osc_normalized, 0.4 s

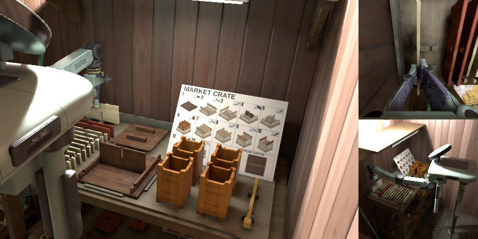R 882 149 114, 0 0 -100, -99 15 0, 5. Base. Camera -379 -470 663, 90 15 -41, 19 -98 6

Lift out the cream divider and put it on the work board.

[-0.001, 0.003, -0.033, 0.000, 0.000, 0.000, 1.00, 0.000, 0.000, 0.000]
